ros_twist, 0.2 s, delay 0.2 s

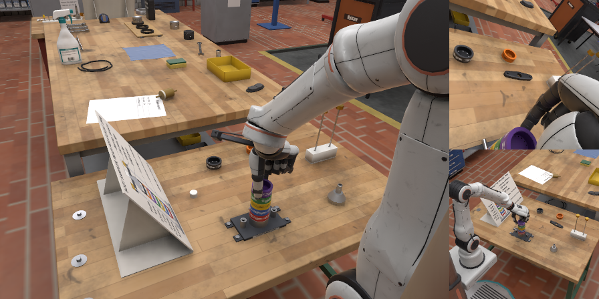R 526 -60 149, 0 0 -100, 77 -64 0, 32, tips 22 30 177, 21 104 178, 10 64 89, -15 61 79, -31 59 72. Base. Camera -100 295 725, 78 -30 -55, -34 -94 3

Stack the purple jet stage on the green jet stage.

twist: {linear: {x: 0.000, y: 0.000, z: -0.002}, angular: {x: 0.00, y: 0.00, z: 0.00}}
gripper: {position: 0.017}
thumb: {thumb_x: 0.000, thumb_y: 0.000, thumb_z: 0.000}
index: {index_x: 0.000, index_y: 0.000, index_z: 0.000}
middle: {middle_x: 0.000, middle_y: 0.000, middle_z: 0.000}
ring: {ring_x: 0.000, ring_y: 0.000, ring_z: 0.000}
little: {little_x: 0.000, little_y: 0.000, little_z: 0.000}
cmd_vel: {linear: {x: 0.000, y: 0.000}, angular: {z: 0.00}}
